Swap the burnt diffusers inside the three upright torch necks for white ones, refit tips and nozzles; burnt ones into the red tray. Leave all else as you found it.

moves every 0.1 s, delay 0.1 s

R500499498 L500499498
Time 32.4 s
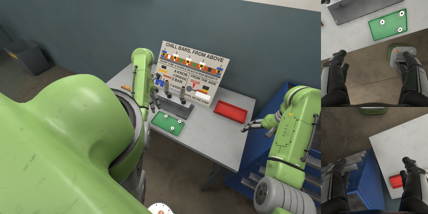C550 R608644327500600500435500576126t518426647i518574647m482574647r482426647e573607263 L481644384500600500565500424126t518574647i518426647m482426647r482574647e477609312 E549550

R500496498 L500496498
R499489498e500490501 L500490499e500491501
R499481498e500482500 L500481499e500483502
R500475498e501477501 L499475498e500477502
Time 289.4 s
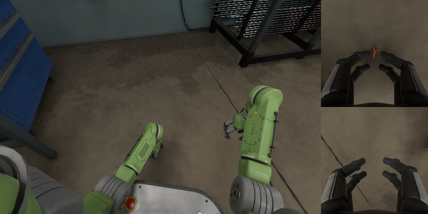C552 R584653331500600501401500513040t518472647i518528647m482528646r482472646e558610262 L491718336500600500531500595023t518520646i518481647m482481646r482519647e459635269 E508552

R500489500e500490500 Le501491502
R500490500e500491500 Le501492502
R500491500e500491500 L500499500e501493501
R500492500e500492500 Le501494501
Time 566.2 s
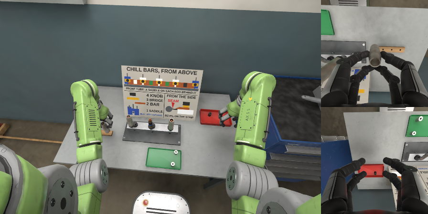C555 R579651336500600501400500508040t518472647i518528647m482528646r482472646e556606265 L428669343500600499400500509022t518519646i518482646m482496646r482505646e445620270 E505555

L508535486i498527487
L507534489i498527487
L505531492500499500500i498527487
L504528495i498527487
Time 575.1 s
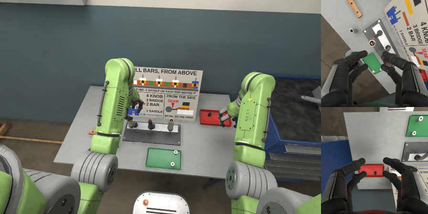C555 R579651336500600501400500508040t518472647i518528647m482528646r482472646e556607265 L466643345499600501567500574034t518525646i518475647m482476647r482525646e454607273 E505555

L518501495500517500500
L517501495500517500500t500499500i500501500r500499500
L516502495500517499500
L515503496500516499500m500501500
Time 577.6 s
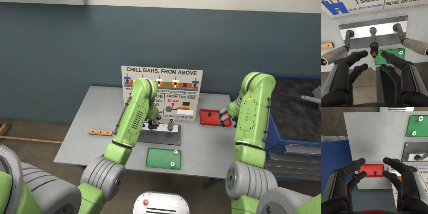C555 R579651336500600501400500508040t518472647i518528647m482528646r482472646e556606265 L484662341500600500597500476030t518523647i518476646m482477647r482524646e458615270 E505555

hold
hold
L499499500t500497500i500502500m500503500r500498500
Lt500495500i500505500m500505500r500496500
L498499500t500495500m500505500r500496500
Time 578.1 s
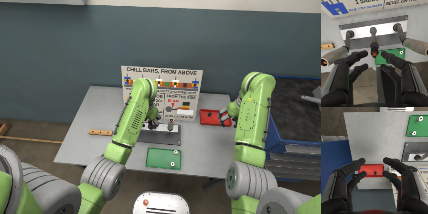C555 R579651336500600501400500508040t518472647i518528647m482528646r482472646e556606265 L484662342500600500597500475028t518521647i518477646m482478647r482523646e458615271 E505555

Lt500496500i500505500m500505500r500496500
Li500504500r500496500
Lt500493498i500510497m500511497r500490497
Lt500498500i500502500m500502500r500499500
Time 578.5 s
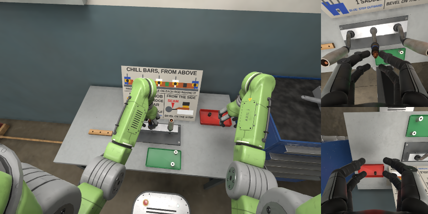C555 R579651336500600501400500508040t518472647i518528647m482528646r482472646e556606265 L483662342500600500597500475017t518516647i518483646m482484647r482517646e458615271 E505555

Lt500501501i500503501m500504501r500497501
Lt500501500i500497501m500502501
Lm500504501r500496501
Lm500505500r500495500
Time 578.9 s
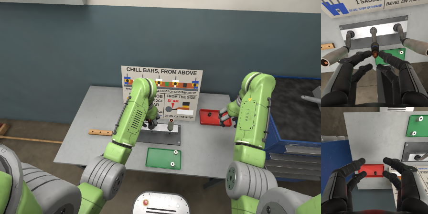C555 R579651336500600501400500508040t518472647i518528647m482528646r482472646e556606265 L483662342500600500597500475015t518516647i518486646m482489647r482514647e457615271 E505555

Lm500505500r500494500
Lm500505499r500494499
Lr500494500
Lt500488495i500518493m500518491r500483491
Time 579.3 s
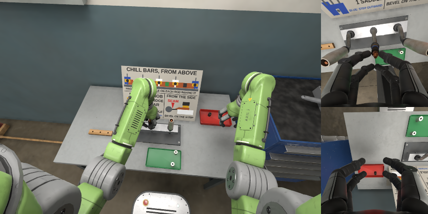C555 R579651336500600501400500508040t518472647i518528647m482528646r482472646e556606265 L483662342500600500597500475016t518516646i518484646m482494647r482508647e457615271 E505555

Lt500475488i500535481m500534477r500467478
Lt500467479i500542469m500544462r500457463
Lt500468480i500540471m500543464r500458465
Li500540471
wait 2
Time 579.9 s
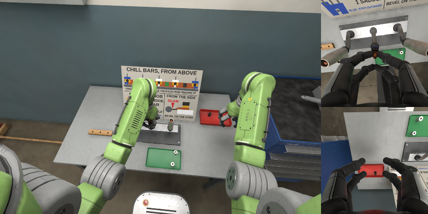C555 R579651336500600501400500508040t518472647i518528647m482528646r482472646e556606264 L483662342500600500597500475007t518512645i518490644m482496645r482505645e457615271 E505555

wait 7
L499499498501498500500
L499499498501496500500
L499498498500494500500
L499498498500493500500
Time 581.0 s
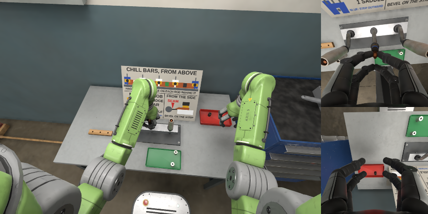C555 R579651336500600501400500508040t518472647i518528647m482528646r482472646e556606264 L483662341500600500598500479007t518512645i518490644m482496645r482505645e457615270 E505555

L500499498500493500500
L500499498500492500500
L499498497500493500500
L499498497500495500500
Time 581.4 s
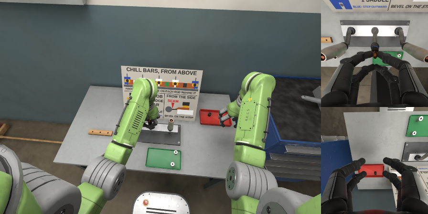C555 R579651336500600501400500508040t518472647i518528647m482528646r482472646e556606264 L484662341500600500599500490007t518512645i518490644m482496645r482505645e458615270 E505555

hold
hold
hold
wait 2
L499499498501495500500
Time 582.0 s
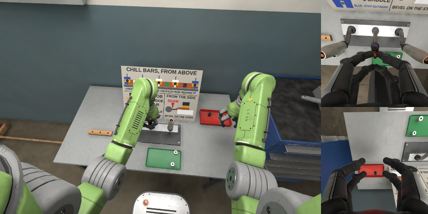C555 R579651336500600501400500508040t518472647i518528647m482528646r482472646e556606264 L484662341500600500600500492007t518512645i518490644m482496645r482505645e458615270 E505555

L499499498501491500500
L500498497500486500500
L501499497500482500500
L501499498500480500500
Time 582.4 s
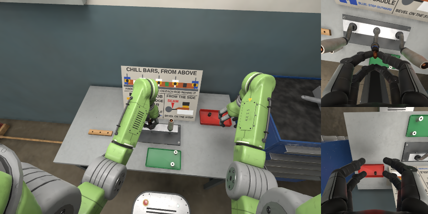C555 R579651336500600501400500508040t518472647i518528647m482528646r482472646e556606264 L484662341500600500600500508007t518512645i518490644m482496645r482505645e458616270 E505555

L501498497500479500500
L501498497500479500500
L501499498501480500500
L501498498501480500500
